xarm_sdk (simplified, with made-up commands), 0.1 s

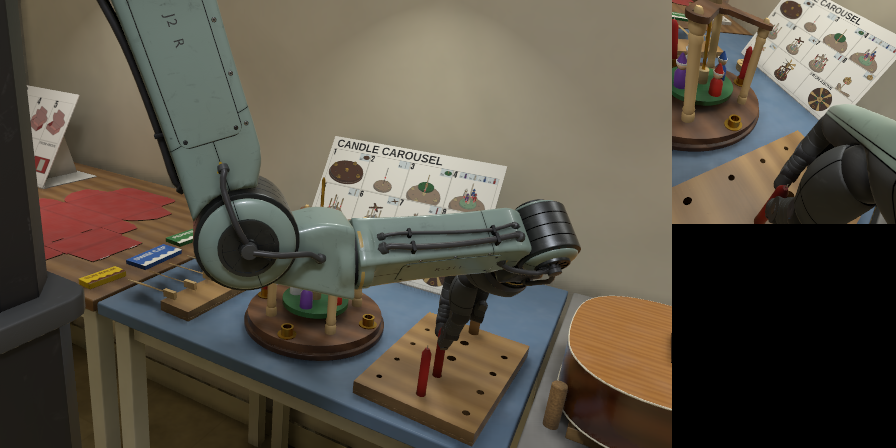R 477 -219 97, -4 21 -98, 90 44 5, 0, tips 19 42 149, 21 70 150, 8 52 86, -13 48 77. Base. Camera -276 -415 527, 83 44 -34, 49 -87 7
arm.set_servo_cartesian([477.1, -218.7, 96.8, 176.8, -12.1, 116.5])
arm.set_gripper_position(2)
arm.move_thumb(19.3, 41.8, 148.5)
arm.move_index(21.4, 69.9, 150.1)
arm.move_middle(7.8, 52.4, 86.2)
arm.move_ring(-13.3, 48.2, 76.8)
base.move(0.0, 0.0, 0.0)

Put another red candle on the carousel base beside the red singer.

arm.set_servo_cartesian([477.9, -217.5, 115.0, 176.8, -12.1, 116.5])
arm.set_gripper_position(0)
arm.move_thumb(20.4, 52.6, 145.6)
arm.move_index(23.4, 60.0, 147.1)
arm.move_middle(7.8, 52.4, 82.3)
arm.move_ring(-13.3, 48.2, 73.4)
